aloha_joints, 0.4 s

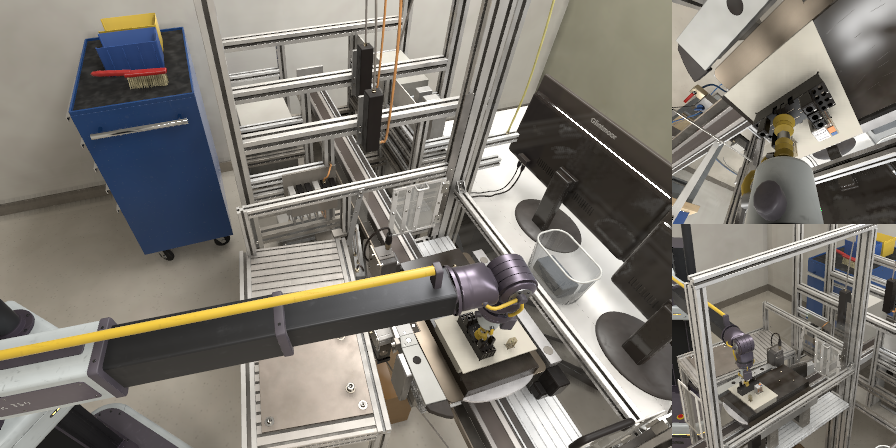R joints -37 95 254 254 0 -96 14, 836 590 105, 0 0 -100, -39 92 0, 40. Torso joints 655. Camera 769 97 866, -32 61 -73, 89 46 0
[-0.644, 1.665, 0.254, 0.254, 0.002, -1.669, 0.245, 1.00, 0.655]

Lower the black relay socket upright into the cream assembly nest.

[-0.649, 1.713, 0.257, 0.257, 0.002, -1.717, 0.251, 1.00, 0.655]
